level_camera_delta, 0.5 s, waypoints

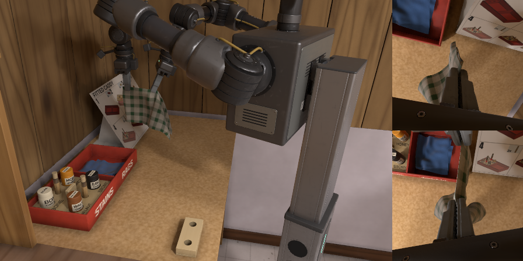R -151 371 1166, -41 91 -7, -18 0 98, 2. L -252 369 1176, 1 99 13, 13 -13 98, 2. Base. Camera 683, 1 42 91, 100 -3 0

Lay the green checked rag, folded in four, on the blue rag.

R603507519502495489499 L603507514498495499498 B500500500
